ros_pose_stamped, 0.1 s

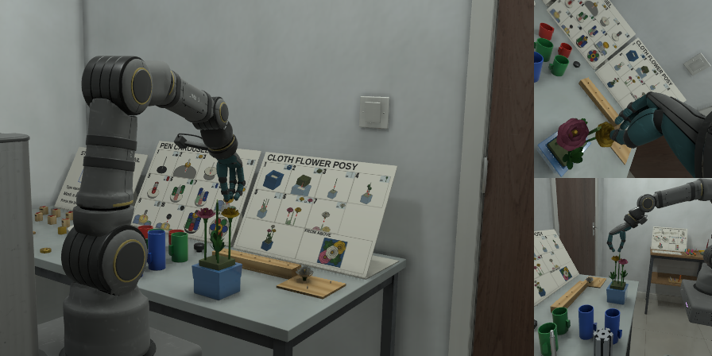R 498 124 225, 0 0 -100, 98 17 0, 11, tips 13 28 104, 17 51 105, 3 52 106. Base. Camera -529 -756 491, 79 59 -16, 61 -80 2
pose: {position: {x: 0.4984, y: 0.1240, z: 0.2253}, orientation: {x: -0.642, y: -0.766, z: -0.002, w: 0.000}}
gripper: {position: 0.0108}
thumb: {thumb_x: 0.0127, thumb_y: 0.0278, thumb_z: 0.1045}
index: {index_x: 0.0174, index_y: 0.0507, index_z: 0.1052}
middle: {middle_x: 0.0032, middle_y: 0.0516, middle_z: 0.1055}
base: {forward: 0.0000, left: 0.0000, turn_left: 0.000}

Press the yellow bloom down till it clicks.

pose: {position: {x: 0.4984, y: 0.1236, z: 0.2190}, orientation: {x: -0.643, y: -0.766, z: -0.002, w: 0.000}}
gripper: {position: 0.0109}
thumb: {thumb_x: 0.0129, thumb_y: 0.0273, thumb_z: 0.1049}
index: {index_x: 0.0174, index_y: 0.0508, index_z: 0.1052}
middle: {middle_x: 0.0031, middle_y: 0.0516, middle_z: 0.1054}
base: {forward: 0.0000, left: -0.0001, turn_left: 0.000}
